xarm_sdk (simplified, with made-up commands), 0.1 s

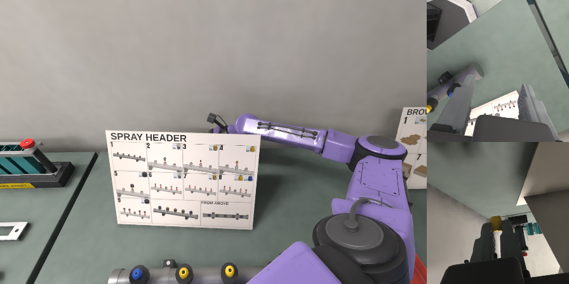R 554 -248 83, 45 69 -57, -84 54 0, 11. L 339 220 303, 0 0 -100, 96 27 0, 54. Base. Head -33 46. Camera 118 -44 623, 59 -38 -72, -54 -84 0
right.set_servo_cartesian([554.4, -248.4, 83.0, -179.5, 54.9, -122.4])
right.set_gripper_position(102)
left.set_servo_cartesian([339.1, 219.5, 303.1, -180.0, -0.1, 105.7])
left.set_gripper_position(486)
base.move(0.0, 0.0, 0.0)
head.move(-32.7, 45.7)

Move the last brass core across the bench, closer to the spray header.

right.set_servo_cartesian([539.7, -273.4, 100.8, -179.8, 54.9, -122.4])
right.set_gripper_position(0)
left.set_servo_cartesian([339.3, 219.6, 303.2, -180.0, -0.1, 105.8])
